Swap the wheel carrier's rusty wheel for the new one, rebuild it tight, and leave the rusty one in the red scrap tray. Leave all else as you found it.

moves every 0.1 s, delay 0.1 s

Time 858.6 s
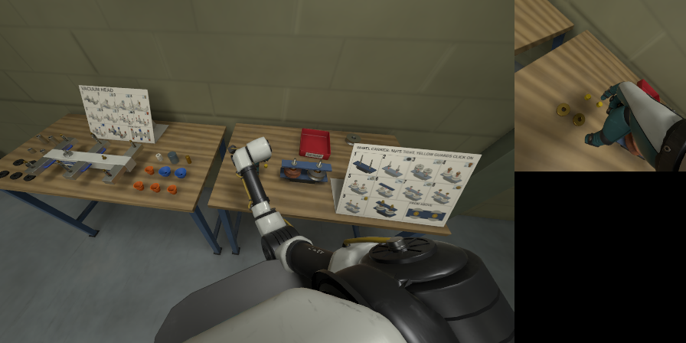C550 R498655388500600500511500599055t515499624i515594625m506543574r490540566l479539560e514628288 E478550

R526474499
R527474500
R526473501
R526475500
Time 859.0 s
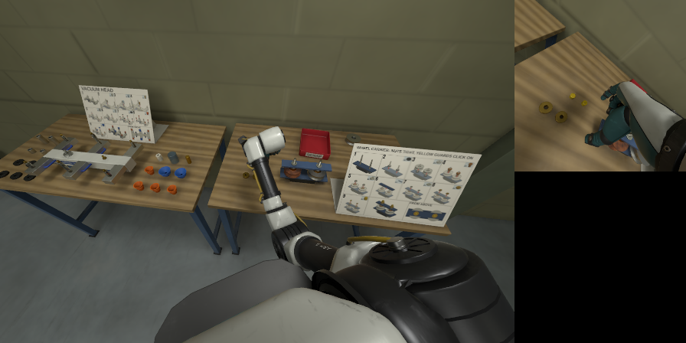C550 R509644388500600500511500599055t515499624i515594625m506543574r490540566l479539560e521628292 E478550

R531481498
R538488495500501500500
R542493494
R543494495500501500500
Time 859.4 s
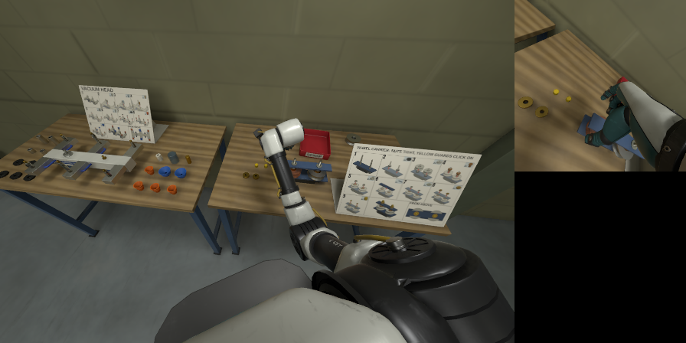C550 R523637387500600500511500599055t515499624i515594625m506543574r490540566l479539560e534628295 E478550

R543494496
R539494496500501500500
R531497496
R522501496
